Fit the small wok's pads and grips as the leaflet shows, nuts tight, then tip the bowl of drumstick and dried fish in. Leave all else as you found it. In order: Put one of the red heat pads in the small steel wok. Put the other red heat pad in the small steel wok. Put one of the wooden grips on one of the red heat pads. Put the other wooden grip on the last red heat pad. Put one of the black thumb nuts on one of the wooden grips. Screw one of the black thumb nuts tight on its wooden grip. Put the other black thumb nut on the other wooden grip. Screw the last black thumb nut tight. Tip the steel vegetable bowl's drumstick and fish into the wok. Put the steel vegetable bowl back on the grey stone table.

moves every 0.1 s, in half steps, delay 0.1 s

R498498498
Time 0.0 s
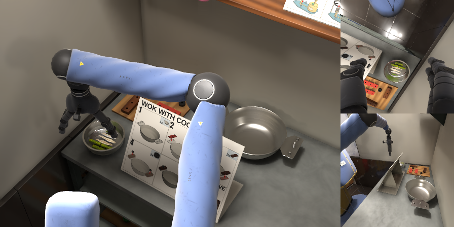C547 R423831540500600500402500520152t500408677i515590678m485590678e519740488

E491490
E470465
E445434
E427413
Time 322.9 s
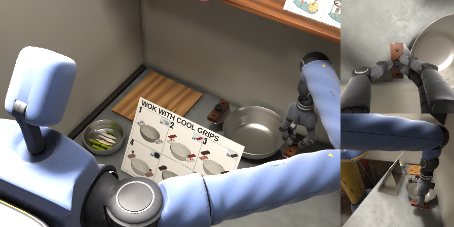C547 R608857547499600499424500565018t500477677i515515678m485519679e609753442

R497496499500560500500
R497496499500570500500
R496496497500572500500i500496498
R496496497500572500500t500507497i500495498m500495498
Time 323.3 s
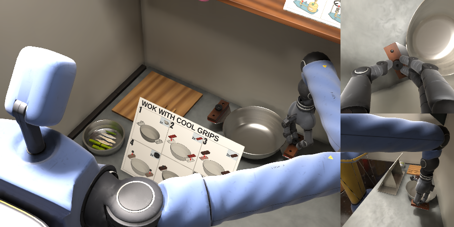C547 R608857547499600499459500591018t500477677i515515678m485519679e610755441

R497496499500572500500
R497496499500572500500m500494498
R497496499500572500500
R498496496500572500500
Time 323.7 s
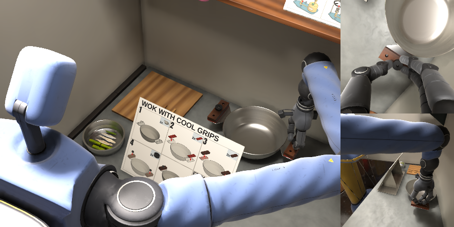C547 R608857547498600500513500599017t500478677i515515678m485519678e610757441

R497496499499572498500
R497496499499572498500
R497496499500572500500
R497496499500572500500
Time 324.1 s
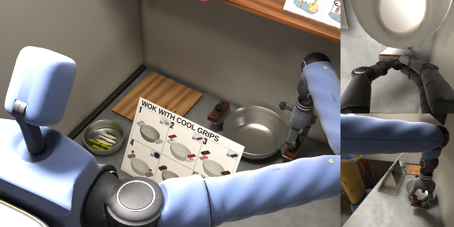C547 R608858547499600501569500573017t500477676i515515678m485519678e610758440

R497496499500572500500
R497496499500566500500
R496496497500538500500
R496496497500512500500
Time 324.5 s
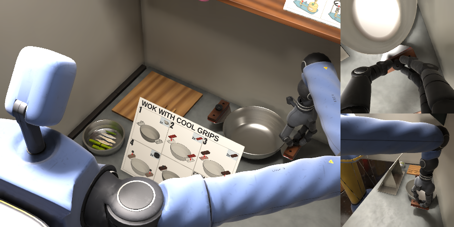C547 R608858548499600501593500537017t500477676i515515678m485519678e610758440

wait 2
R497496499500500500500t500505499i500496499m500496499
Rt500501500i500499500m500499500
Rt500499500i500501500m500501500
Rt500498500i500502500m500502500
Rt500497500i500504500m500504500
Rm500503500
Rt500499500
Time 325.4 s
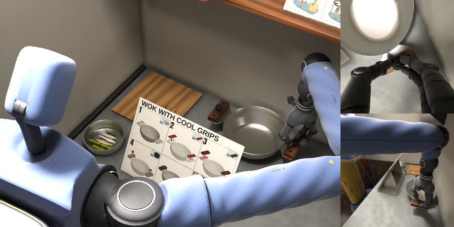C547 R608858548499600501594500535022t500475677i515517678m485522678e610758440

Rt500501500i500505500
hold
hold
hold
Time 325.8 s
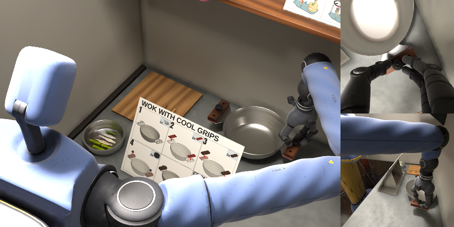C547 R608858547499600501594500535026t500475677i515523678m485523679e610758440

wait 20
R497496499500516500500e499488503
R499496498500526500500
R499496498500518500500
R499498498
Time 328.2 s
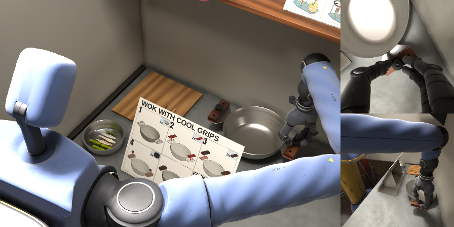C547 R608857548499600501597500524026t500475677i515523678m485523679e610756440

hold
hold
Rt500501500i500495500m500495500
Ri500494500m500494500
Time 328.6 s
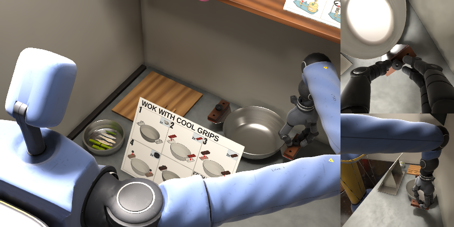C547 R608858548499600501597501523026t500475677i515523678m485523679e610756440

Ri500494500m500494500
Ri500494500m500494500
Ri500494499m500499499
Ri500494500m500499499
Rt500504499i500498499m500496499
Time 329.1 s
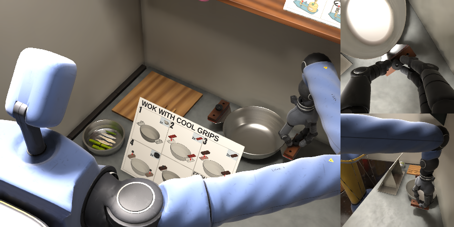C547 R608858548499600501597501523019t500475677i515515679m485518679e610756440

Rt500507498i500496498m500493498
Rt500506498i500497498
Rm500494498
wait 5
R497496499500502500500
R500496500
hold
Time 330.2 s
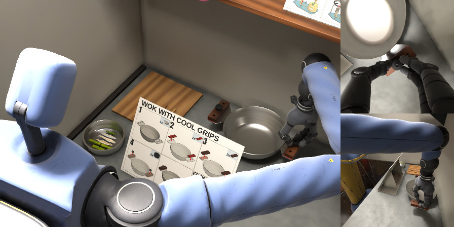C547 R608858548499600501598501522018t500476677i515515678m485518679e610757440

hold
hold
hold
Rt500506498
Rt500507498i500496499m500494498
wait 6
Rt500504499i500498499m500497499
Rt500501500i500499500m500499500
Rt500498500i500502500m500502500
Rt500497500i500503500m500503500
Rt500497500i500504500m500504500
hold
Rt500500499i500507500m500504500
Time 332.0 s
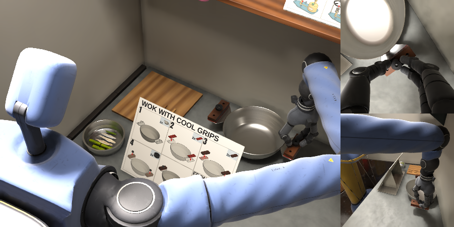C547 R609858548499600501598501522024t500472677i515517678m485520679e610757441

Rt500503500
Rt500503500
hold
hold
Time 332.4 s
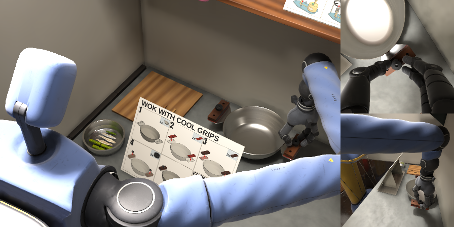C547 R609858548499600501598501522027t500473677i515523678m485524679e610757441

R497496499500496500500t500502499
R496496497500478500500
R496498497500458500500t500502499
R496496497500450500500
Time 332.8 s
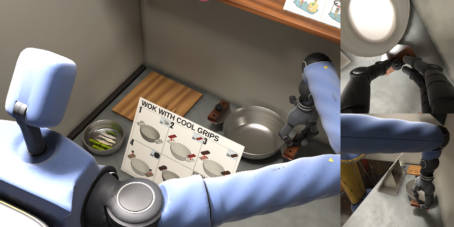C547 R608858548499600501594501533027t500474677i515524678m485524679e610756441

R497496499500448500500
R497496499500448500500
R496496497500450500500
R496496497500450500500
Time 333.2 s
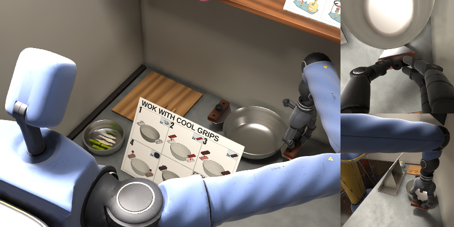C547 R608858547498600500574501567026t500475676i515524678m485524679e610756441

R497496499499448498500t500501500
R497496499499448498500
R497496499500450500500
R497496499500450500500
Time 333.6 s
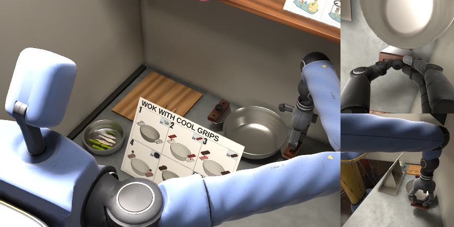C547 R608858547499600499542501591026t500475676i515524678m485524679e609755442

R497496499500448500500
R497496499500448500500
R498496501500450500500t500499500
R498496501502454499500
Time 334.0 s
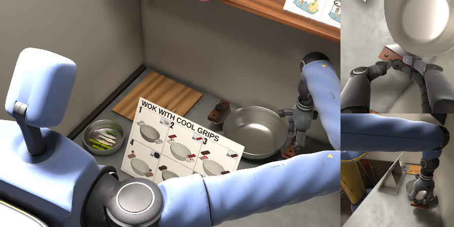C547 R608858547499600499504501600026t500475677i515524678m485524679e609754442

R497496499502470499500
R497498499500490500500t500501500
R497498499
hold
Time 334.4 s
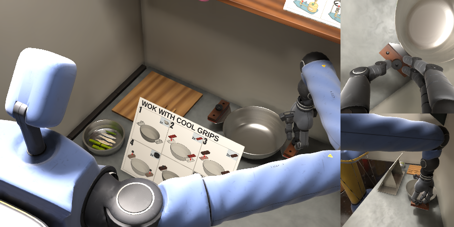C547 R608858547499600499486501599027t500474677i515524678m485524679e609754442

hold
hold
Rt500501500
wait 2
Ri500495500m500493499
hold
Ri500495500
Ri500494500m500495500
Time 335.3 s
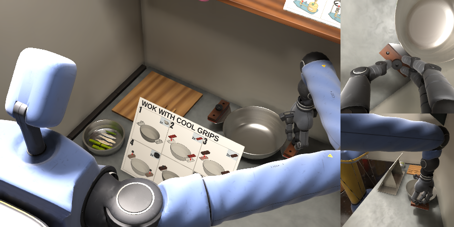C547 R608858547499600499486501599022t500475677i515520678m485518678e609754442

Ri500495500m500495500
Ri500494500m500501500
Ri500494500m500501500
Rt500503499i500498499m500497499
Rt500506498i500496497m500494498
Rt500504499i500498498m500496499
R496496497t500504499i500497499m500496499
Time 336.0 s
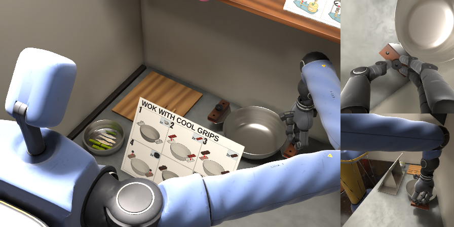C547 R608858547499600499486501599018t500475677i515515678m485516678e609754442

Rt500504499i500497499
hold
Rt500504499
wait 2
R497496499500518500500t500505498m500495498
R497496499500550500500i500496498
R497496499500572500500
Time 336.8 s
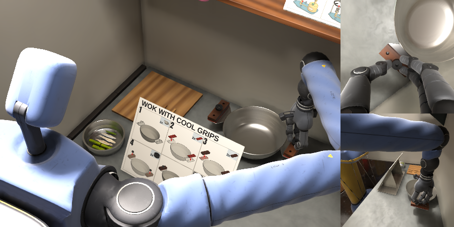C547 R608858547499600499491501600018t500476677i515515678m485516678e609754442

R497496499500578500500
R496496497500578500500t500506498i500495498m500494498
R496496497500578500500
R497496499500578500500
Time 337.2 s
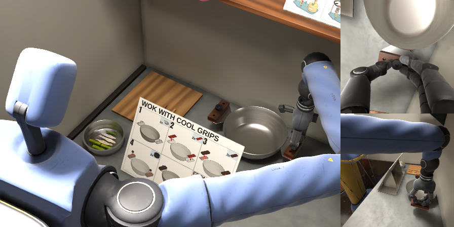C547 R608858547499600500547501588017t500476676i515515678m485516678e610757441

R497496499500578500500
R497496499500578500500
R496496500500560500500
R496496500500528500500
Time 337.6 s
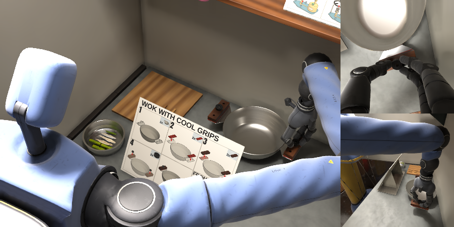C547 R608858547499600500589501546017t500476676i515515678m485516678e610758440

hold
hold
Rt500504499i500497499m500496499e499490507
Rt500501500i500499500m500499500
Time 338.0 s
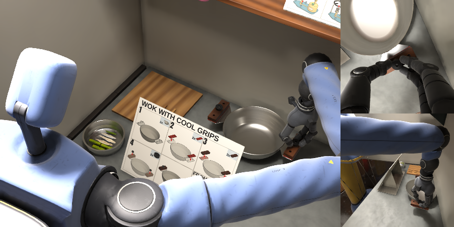C547 R608858547499600500594501535017t500476676i515515678m485516678e610757441

Rt500499500i500501500m500501500
Rt500498500i500502500m500502500
Rt500497500i500503500m500503500
hold
Rt500500499
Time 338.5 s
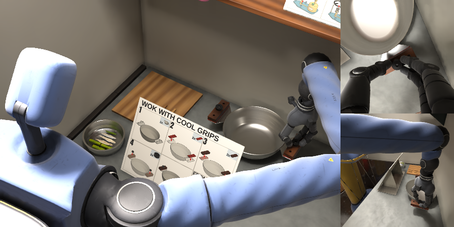C547 R608858547499600500594501535022t500474677i515517678m485519678e610756441

Rt500503500
Ri500501500
Ri500505500m500504500
hold
hold
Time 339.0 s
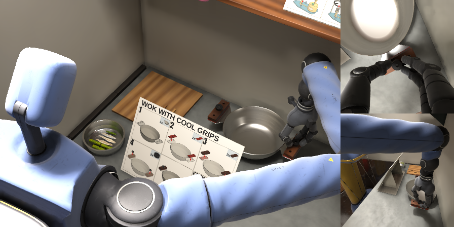C547 R608858547499600500594501535024t500475677i515521678m485522679e610756441

hold
Rt500497500i500504500m500504500
Rt500494500i500505500m500505500
hold
Rt500497500
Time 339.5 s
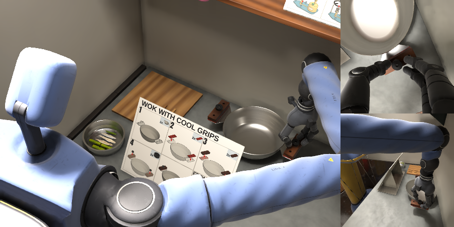C547 R608858547499600500594501535035t500470677i515527678m485528679e610756441

hold
R496496497501500497500
R497496495501498497500e502490504
R498496496499484498500
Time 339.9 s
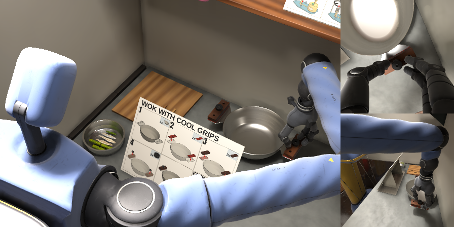C547 R608858547500600501594500535036t500470677i515528678m485529679e610756440

R497494499500468500500e499464507
R496496500500450500500e498440508
R497494499502436499500e493428516
R499494498502430499500e493444513
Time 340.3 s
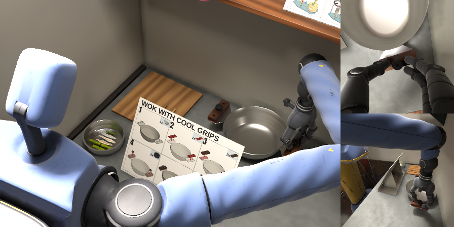C547 R608858547500600501579500561036t500470677i515528678m485529679e609748442

R499494498500428500500
R498498496500428500500e496486509
R499498498500428500500
R499494498500428500500
